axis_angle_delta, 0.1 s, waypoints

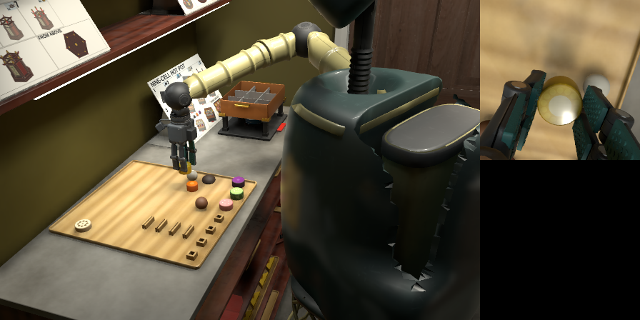R 660 46 102, 0 1 -100, 35 -93 0, 40. Base. Camera -477 794 828, 66 -58 -47, -67 -74 -3

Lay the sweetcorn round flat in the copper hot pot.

position: 4.7 -8.3 3.0; rotation: -0.14 0.06 -0.99 0.8; gripper: 3.7
base: 0.0 0.0 0.0
